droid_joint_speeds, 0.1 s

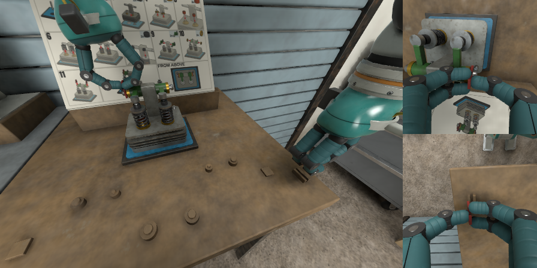R joints 41 78 -53 137 69 -82 -23, 278 -274 43, 0 -1 -100, -2 100 -1, 0, tips 0 -9 129, 12 7 130, -12 7 130. L joints 79 33 -56 78 80 -92 -33, 518 50 138, 0 -14 -99, 0 99 -14, 0, tips 0 9 129, 12 -6 130, -12 -7 130. Torso joints 485. Base. Head -17 40. Camera 189 -25 252, 73 -23 -64, -29 -96 0

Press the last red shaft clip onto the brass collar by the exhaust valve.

[0.00, 0.00, 0.00, 0.00, 0.00, 0.00, 0.00, 1.00, 0.000, 0.000, 0.000, 0.000, 0.000, 0.000, 0.000, 0.000, 0.000, 0.00, 0.00, 0.00, 0.00, 0.00, 0.00, 0.00, 1.00, 0.000, 0.000, 0.000, 0.000, 0.000, 0.000, 0.000, 0.000, 0.000, 0.000, 0.000, 0.000, 0.00, 0.00, 0.00]
